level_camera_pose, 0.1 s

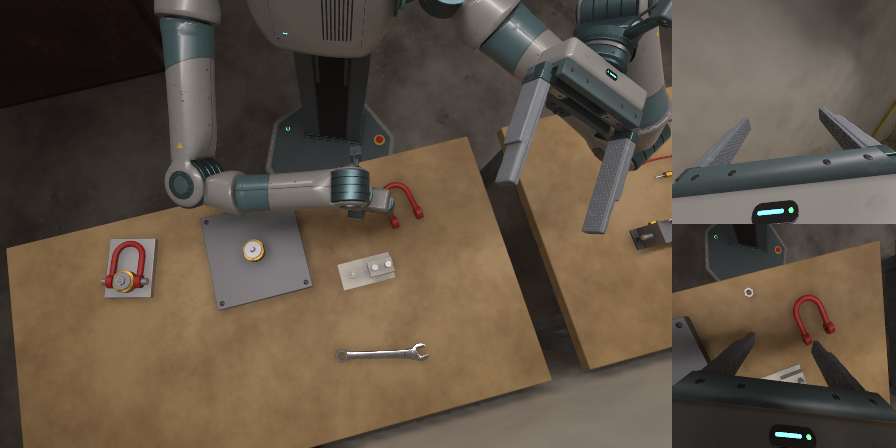R 74 1007 267, 19 98 11, 97 -17 -18, 106. L 245 458 130, -36 7 -93, -87 -40 30, 128. Camera 1976, 0 98 22, 100 0 0
R519752317519598511597483482106 L561615283464507407413460530128

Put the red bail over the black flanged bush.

R527752320512599508599488501106
